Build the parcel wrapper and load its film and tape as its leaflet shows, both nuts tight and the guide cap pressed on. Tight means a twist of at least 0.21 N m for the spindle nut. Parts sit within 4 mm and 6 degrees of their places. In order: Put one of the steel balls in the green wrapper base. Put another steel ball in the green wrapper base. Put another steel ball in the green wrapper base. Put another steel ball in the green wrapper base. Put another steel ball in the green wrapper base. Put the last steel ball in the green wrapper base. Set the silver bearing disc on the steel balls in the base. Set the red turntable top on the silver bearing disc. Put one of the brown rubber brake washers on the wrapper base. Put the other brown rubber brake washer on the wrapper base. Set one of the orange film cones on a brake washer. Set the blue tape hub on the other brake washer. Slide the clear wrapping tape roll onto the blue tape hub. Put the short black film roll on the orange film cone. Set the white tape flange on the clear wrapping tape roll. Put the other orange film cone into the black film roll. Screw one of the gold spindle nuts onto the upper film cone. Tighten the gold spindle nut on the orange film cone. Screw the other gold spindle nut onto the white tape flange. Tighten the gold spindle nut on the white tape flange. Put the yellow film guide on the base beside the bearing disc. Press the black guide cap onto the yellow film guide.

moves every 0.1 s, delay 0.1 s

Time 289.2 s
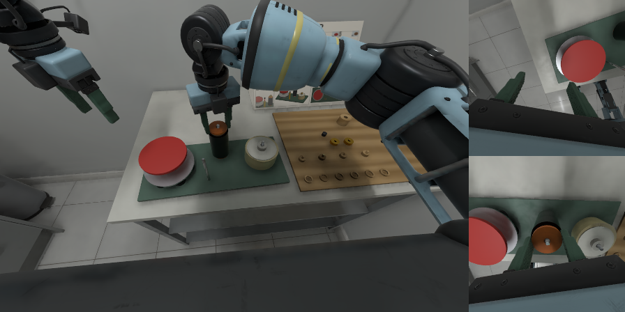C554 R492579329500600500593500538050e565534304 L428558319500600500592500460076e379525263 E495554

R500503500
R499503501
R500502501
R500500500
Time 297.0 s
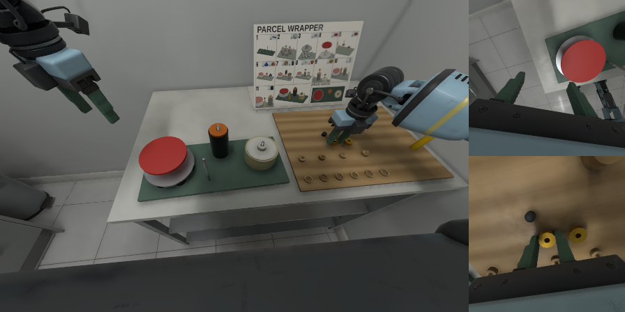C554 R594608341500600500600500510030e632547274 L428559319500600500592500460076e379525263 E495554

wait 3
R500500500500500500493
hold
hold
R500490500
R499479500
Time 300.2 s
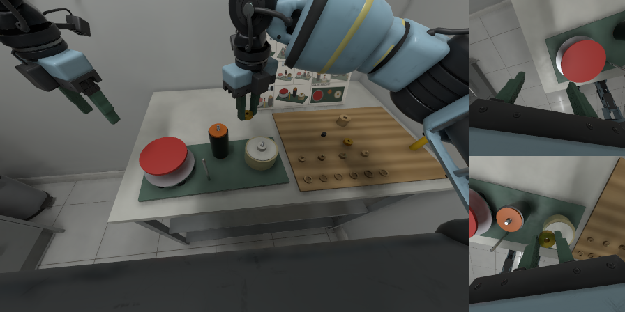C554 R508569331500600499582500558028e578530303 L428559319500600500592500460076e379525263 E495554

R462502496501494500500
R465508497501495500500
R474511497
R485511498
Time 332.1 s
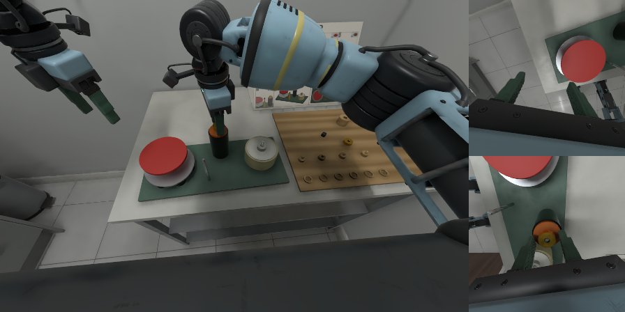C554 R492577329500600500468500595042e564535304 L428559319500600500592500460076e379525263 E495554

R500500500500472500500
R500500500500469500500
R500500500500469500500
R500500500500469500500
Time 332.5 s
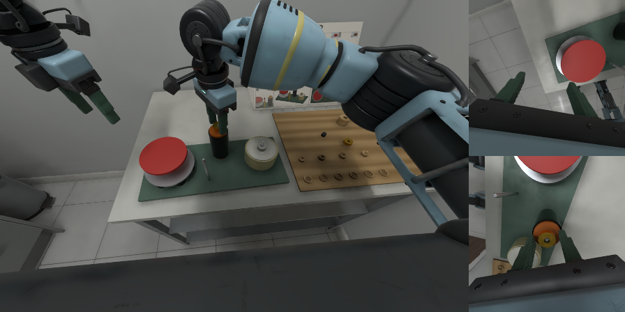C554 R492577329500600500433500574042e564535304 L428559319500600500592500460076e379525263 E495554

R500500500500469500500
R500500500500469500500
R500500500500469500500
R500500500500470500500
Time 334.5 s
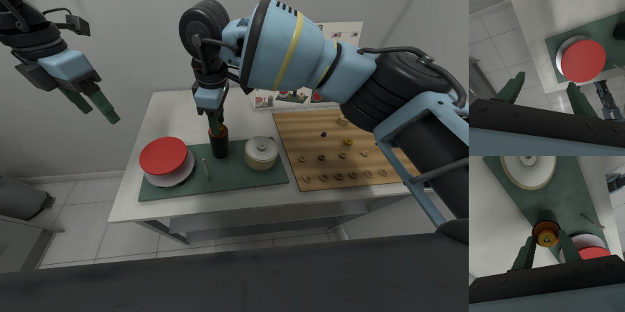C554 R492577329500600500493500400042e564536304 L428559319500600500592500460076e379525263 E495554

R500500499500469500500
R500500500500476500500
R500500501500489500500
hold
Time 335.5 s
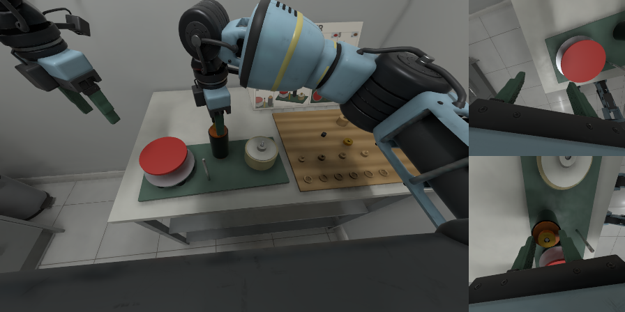C554 R492577329500600500531500405042e564536304 L428559319500600500592500460076e379525263 E495554

hold
R500500500500500500495
hold
R500500500500500500495
hold
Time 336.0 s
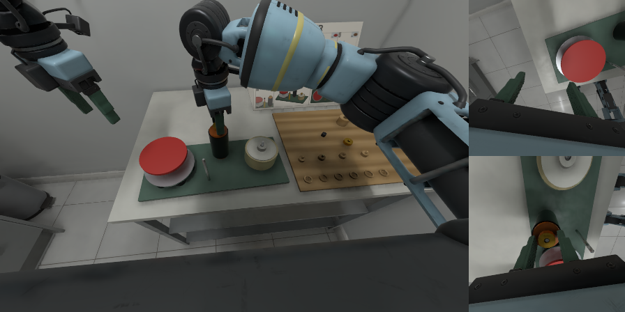C554 R492577329500600500531500405032e564536304 L428559319500600500592500460076e379525263 E495554

R500500500500500500495
hold
R500500500500500500495
hold
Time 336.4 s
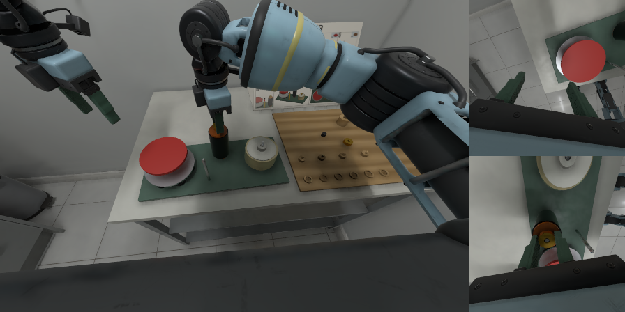C554 R492577329500600500531500405028e564536304 L428559319500600500592500460076e379525263 E495554

hold
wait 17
R500500500500509500500
R500500500500525500500
R500500499500536500500
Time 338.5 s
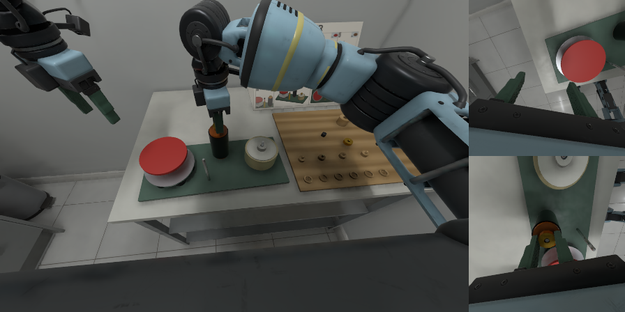C554 R492577329500600500514500401027e564536304 L428559319500600500592500460076e379525263 E495554

R500500499500539500500
R500500500500539500500
R500500500500540500500
R499500500500540500500
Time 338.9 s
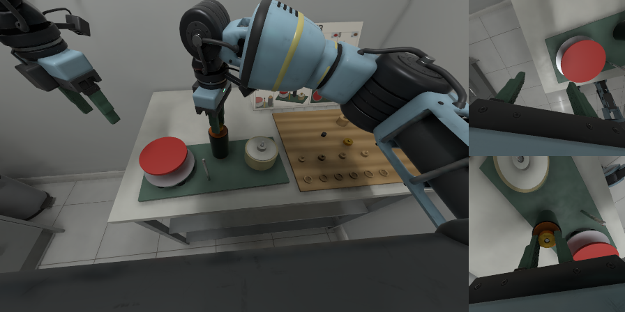C554 R492577329500600500457500410027e564536304 L428559319500600500592500460076e379525263 E495554

R499500500500540500500
R499500500500540500500
R500500500500540500500
R500500500500540500500
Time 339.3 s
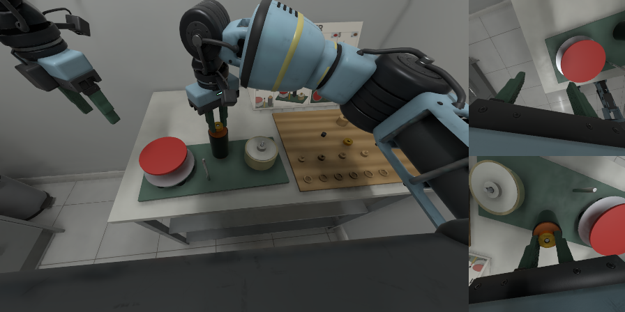C554 R492577329500600500413500450027e564536304 L428559319500600500592500460076e379525263 E495554

R500500500500540500500
R500500500500540500500
R500500500500540500500
R500500500500540499500
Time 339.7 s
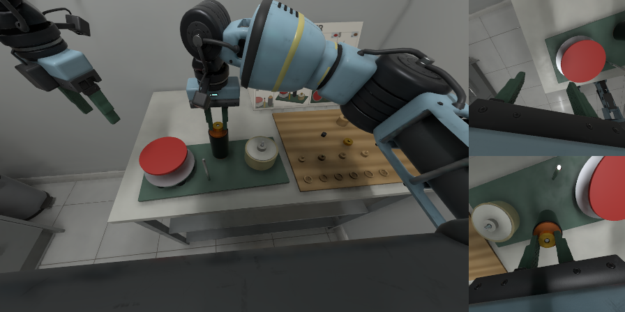C554 R492577328500600500400500508027e564536304 L428559319500600500592500460076e379525263 E495554

R500500500500539499500
R500500500500539500500
R500500500500540500500
R500500500500540500500
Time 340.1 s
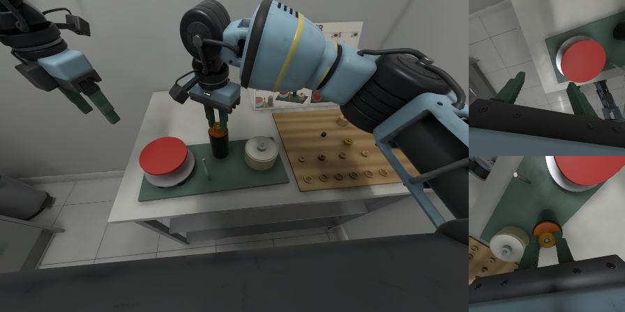C554 R492577328500600500422500562027e564536304 L428559319500600500592500460076e379525263 E495554

R500500500500540500500
R500500500500540500500
R500500500500531500500
R500500500500515500500
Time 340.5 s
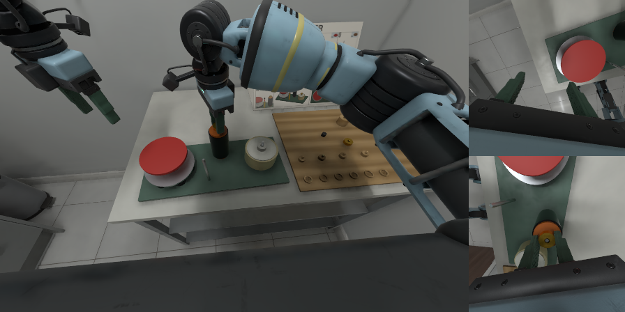C554 R492577328500600500466500594027e564536304 L428559319500600500592500460076e379525263 E495554

hold
hold
R500500500500500500515
hold
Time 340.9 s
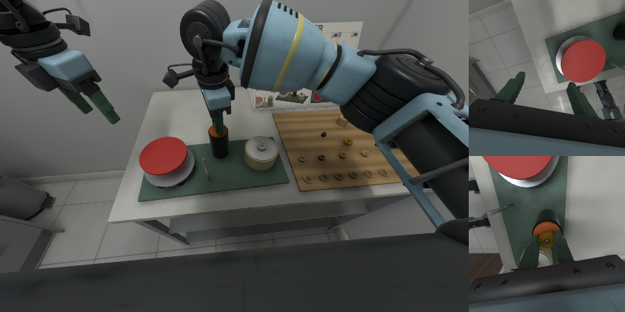C554 R492577328500600500469500595028e564536304 L428559319500600500592500460076e379525263 E495554

hold
hold
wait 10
R500500500500493500500
R500500500500481500500
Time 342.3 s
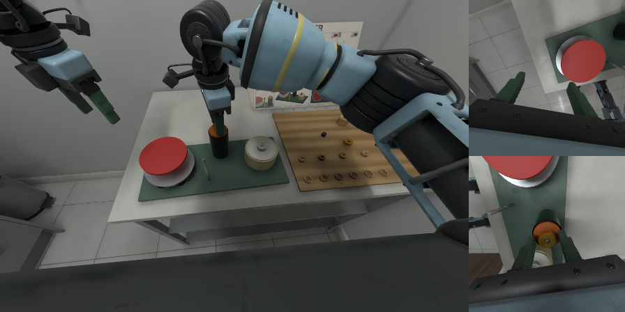C554 R492577328500600500468500595042e564536304 L428559319500600500592500460076e379525263 E495554

R500500500500472500500
R500500500500469500500
R500500500500469500500
R500500500500469500500
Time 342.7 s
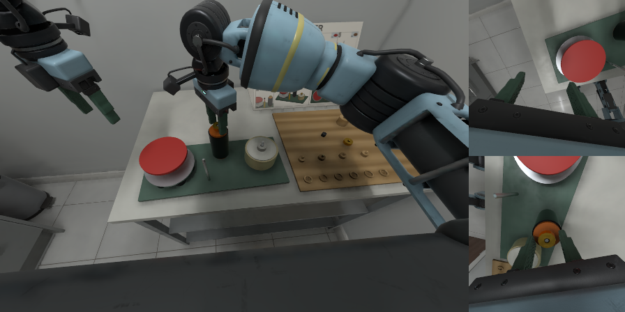C554 R492577329500600500433500574042e564536304 L428559319500600500592500460076e379525263 E495554

R501500500500469500500
R501500500500469500500
R500500500500469500500
R500500500500470500500
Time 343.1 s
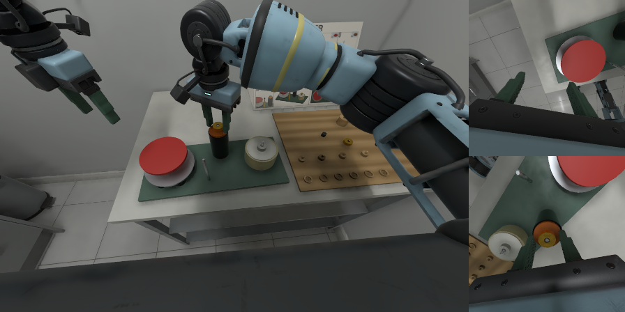C554 R492577329500600500407500535042e564536304 L428559319500600500592500460076e379525263 E495554

R500500500500470500500
R500500500500469500500
R500500500500469500500
R500500500500469500500
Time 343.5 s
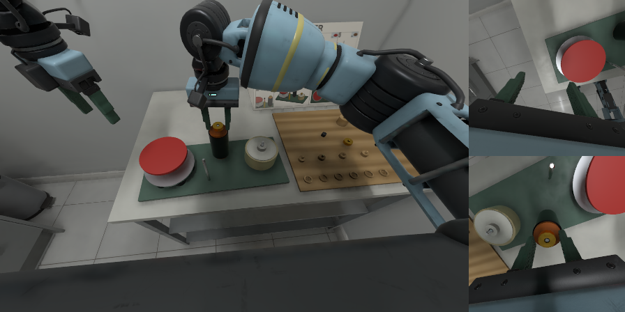C554 R492577329500600500400500490042e564536304 L428559319500600500592500460076e379525263 E495554

R500500500500469500500
R500500500500469500500
R500500500500469500500
R500500500500469500500
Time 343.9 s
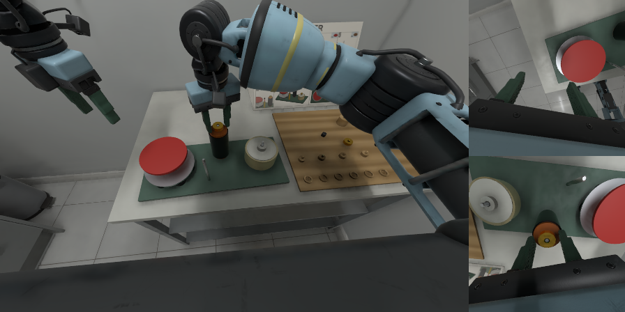C554 R492577329500600500416500446042e564536304 L428559319500600500592500460076e379525263 E495554

R500500500500470500500
R500500500499470500500
R500500500499469500500
R500500501500469501500
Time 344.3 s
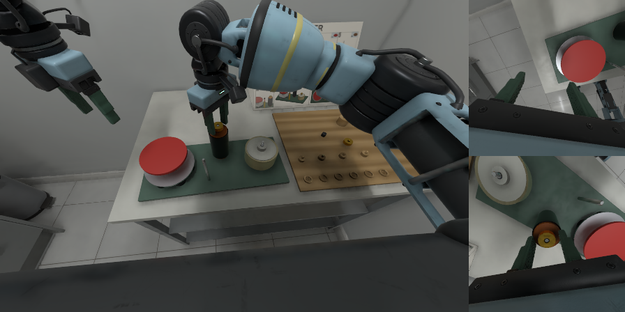C554 R492577329501600499448499414042e563536304 L428559319500600500592500460076e379525263 E495554

R500500500500469501500
R501500500500469500500
R500500500500469500500
R500500500500469500500
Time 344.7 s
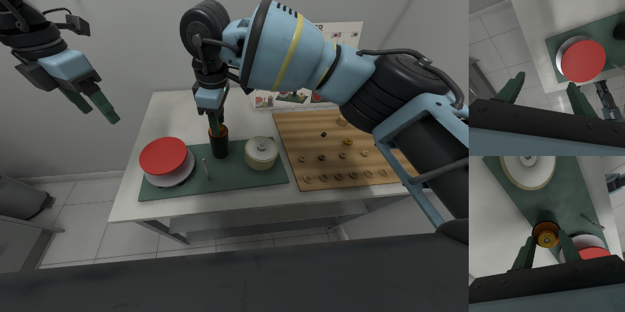C554 R492577329500600499493499400042e564536304 L428559319500600500592500460076e379525263 E495554

R500500500500469500500
R500500500500476500500
R499500500500489500500
hold
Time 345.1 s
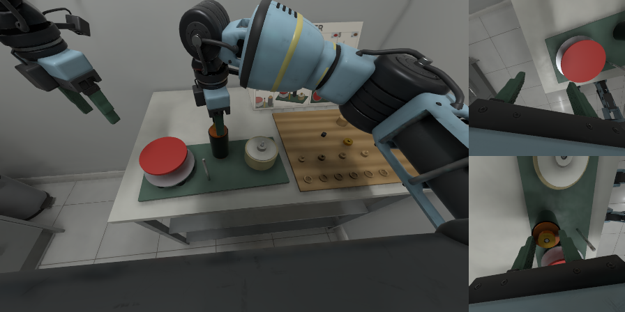C554 R492577329501600499531499405042e563536304 L428559319500600500592500460076e379525263 E495554

R500500500
hold
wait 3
R500500500500500500495
hold
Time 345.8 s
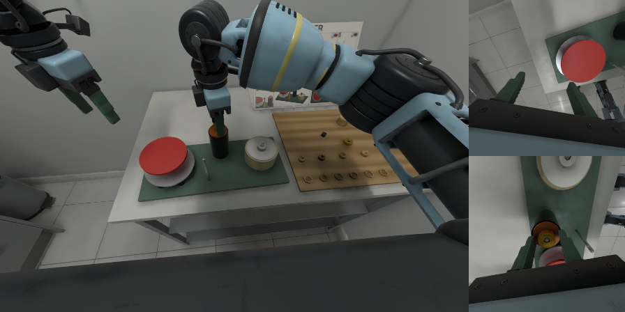C554 R492577329501600499531499405041e563536304 L428559319500600500592500460076e379525263 E495554

R500500500500500500495
hold
R500500500500500500495
hold
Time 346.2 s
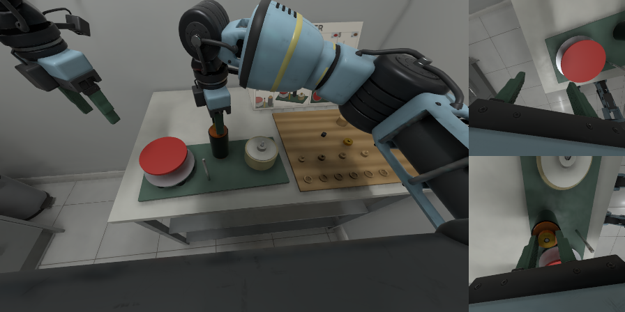C554 R492577329501600499531499405028e563536304 L428559319500600500592500460076e379525263 E495554

R500500500500500500495
hold
hold
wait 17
R500500500500509500500
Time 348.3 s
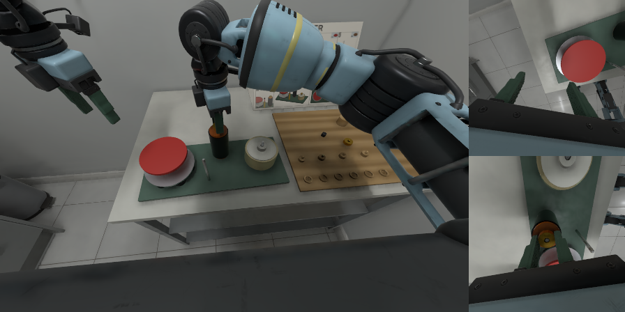C554 R492577329501600499531499405027e563536304 L428559319500600500592500460076e379525263 E495554

R500500500500525500500
R500500500500536500500
R500500500500539500500
R500500500500540500500
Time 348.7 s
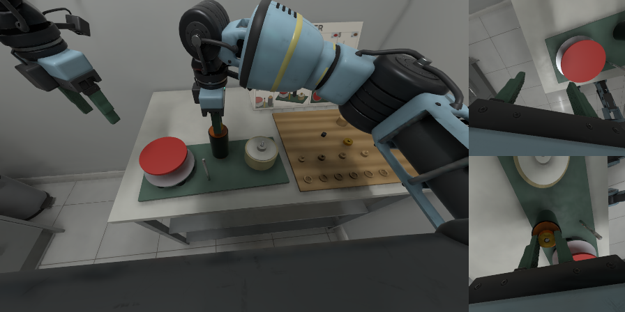C554 R492577329500600499485499401027e564536304 L428559319500600500592500460076e379525263 E495554

R500500500500540500500
R500500500500540500500
R500500500500540500500
R500500500500540500500
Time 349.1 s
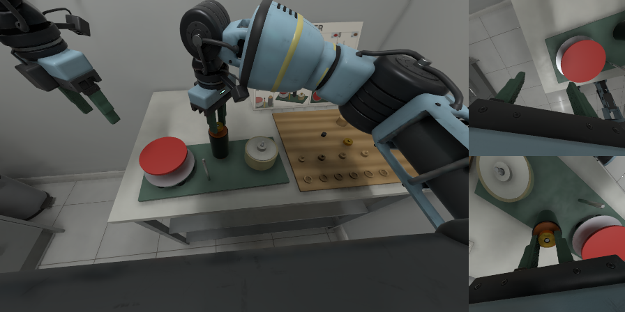C554 R492577329500600499432499427027e564537304 L428559319500600500592500460076e379525263 E495554

R500500500500539499500
R500500500500539499500
R500500500500540500500
R500500500500540500500
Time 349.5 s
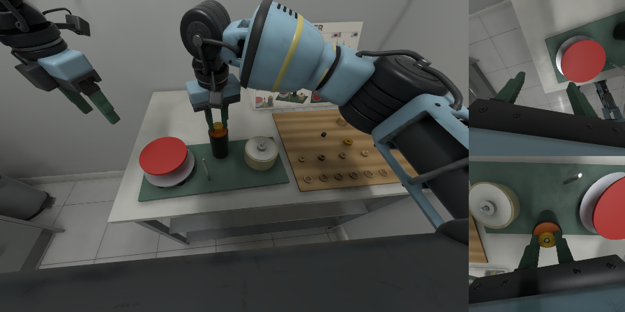C554 R492577329500600499403499477027e564537304 L428559319500600500592500460076e379525263 E495554

R500500500500540500500
R500500500500540500500
R500500500500540499500
R500500500500540499500
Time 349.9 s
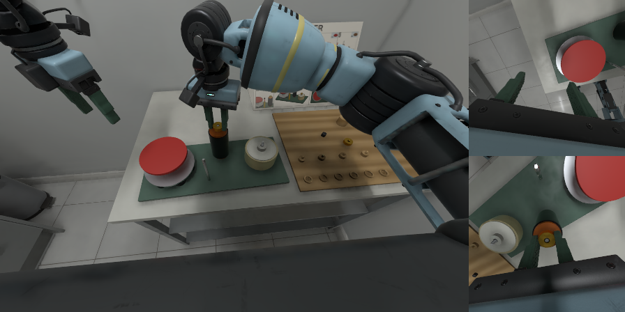C554 R492577329499600500407500536027e564537304 L428559319500600500592500460076e379525263 E495554

R500500500500540500500
R500500500500540500500
R500500500500540500500
R500500500500540500500
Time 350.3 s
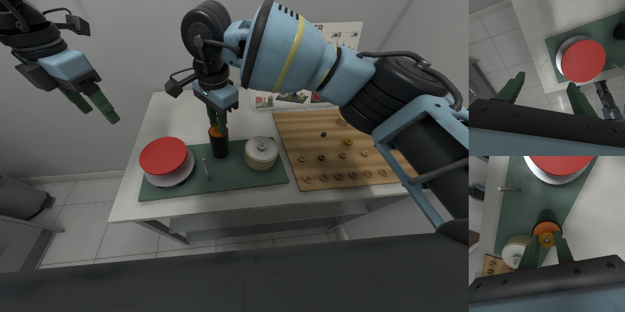C554 R492577329499600500444500583027e564537304 L428559319500600500592500460076e379525263 E495554

R500500500500531500500
R500500500500515500500
hold
hold
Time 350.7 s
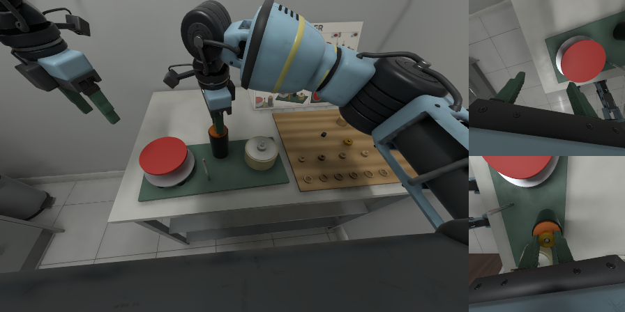C554 R492577329499600500469500595027e564537304 L428559319500600500592500460076e379525263 E495554

R500500500500500500515
hold
hold
hold
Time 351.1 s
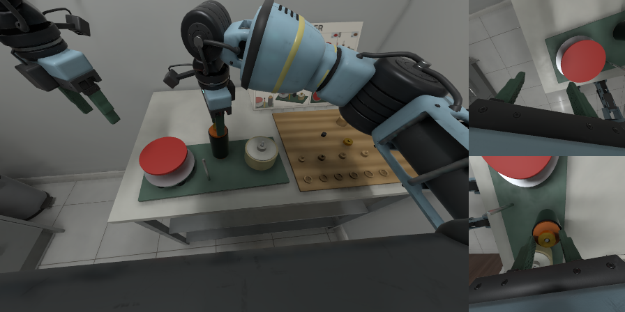C554 R492577329499600500469500595042e564537304 L428559319500600500592500460076e379525263 E495554

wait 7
R500500500500493500500
R500500500500481500500
R500500500500472500500
R500500500500469500500
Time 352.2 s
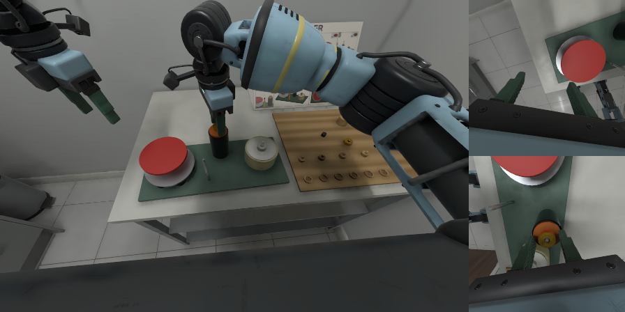C554 R492577329499600500452500588042e564537304 L428559319500600500592500460076e379525263 E495554

R500500500500469500500
R500500500500469500500
R500500500500469500500
R500500500500469500500
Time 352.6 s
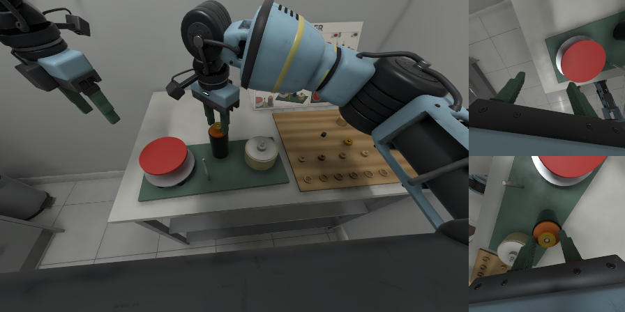C554 R492577329499600500417500556042e564537304 L428559319500600500592500460076e379525263 E495554

R500500500500469500500
R500500500500469500500
R500500500500470500500
R500500500500470500500
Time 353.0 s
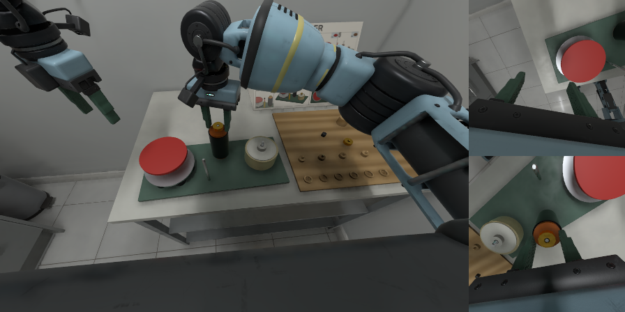C554 R492577329500600499401500513042e564537304 L428559319500600500592500460076e379525263 E495554

R500500500500469500500
R500500500500469500500
R500500500500469500500
R500500500500469500500
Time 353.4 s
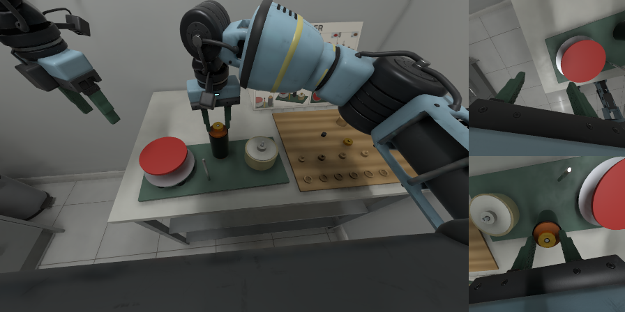C554 R492577329500600499405500468042e564537304 L428559319500600500592500460076e379525263 E495554

R500500500500469501500
R500500500500469501500
R500500500500470500500
R500500500500470500500
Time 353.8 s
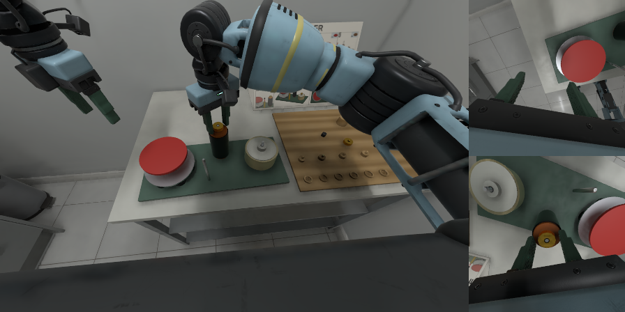C554 R492577329500600499430499428042e564537304 L428559319500600500592500460076e379525263 E495554

R500500500500469500500
R500500500500469500500
R500500500500469500500
R500500500500469500500
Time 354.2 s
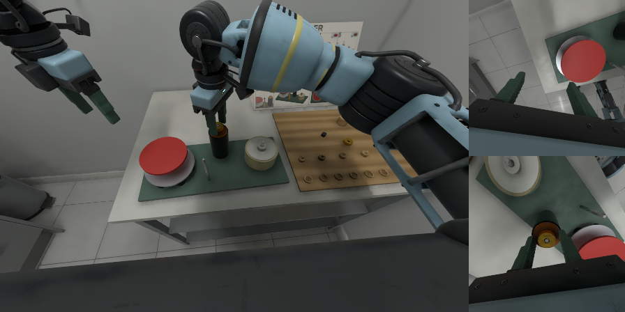C554 R492577329500600499469499405042e563537304 L428559319500600500592500460076e379525263 E495554

R500500500500469500500
R500500500500469500500
R500500500500469500500
R500500500500476500500
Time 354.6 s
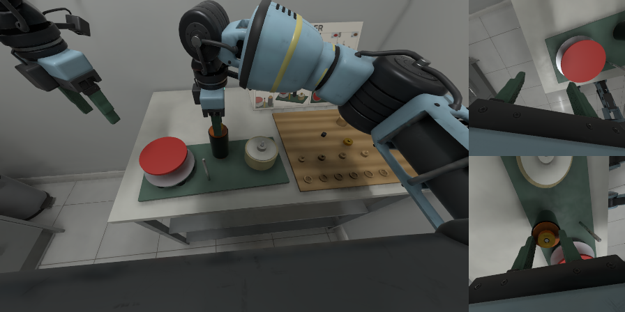C554 R492577329501600499516499401042e563537304 L428559319500600500592500460076e379525263 E495554

R500500501500489500500
hold
hold
hold
